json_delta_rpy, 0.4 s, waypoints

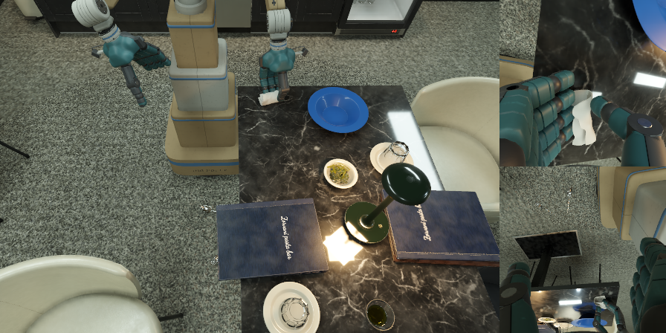R 348 -133 882, 5 37 -93, -99 15 0, 156, tips 0 -96 181, 43 93 184, 14 93 184, -14 93 184, -43 93 184. L 305 340 774, 29 8 -95, 92 25 30, 22, tips 0 25 180, 43 -23 183, 14 -23 183, -14 -22 183, -43 -23 183. Camera 1158 179 1630, -51 4 -86, 3 100 2

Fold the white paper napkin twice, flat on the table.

{"right": {"position": {"x": 0.3, "y": -0.1, "z": -0.2}, "thumb": {"thumb_x": 0.0, "thumb_y": 0.1, "thumb_z": 0.0}, "index": {"index_x": 0.0, "index_y": -0.1, "index_z": 0.0}, "middle": {"middle_x": 0.0, "middle_y": -0.1, "middle_z": 0.0}, "ring": {"ring_x": 0.0, "ring_y": -0.1, "ring_z": 0.0}, "little": {"little_x": 0.0, "little_y": -0.1, "little_z": 0.0}}, "left": {"position": {"x": 7.1, "y": 2.2, "z": -1.4}, "rotation": {"roll": -2.1, "pitch": 7.7, "yaw": -0.1}, "grip": 0.26, "thumb": {"thumb_x": 0.0, "thumb_y": 7.5, "thumb_z": 0.4}, "index": {"index_x": 0.0, "index_y": -6.7, "index_z": 0.3}, "middle": {"middle_x": 0.0, "middle_y": -10.7, "middle_z": 0.3}, "ring": {"ring_x": 0.0, "ring_y": -11.7, "ring_z": 0.3}, "little": {"little_x": 0.0, "little_y": -11.7, "little_z": 0.3}}}
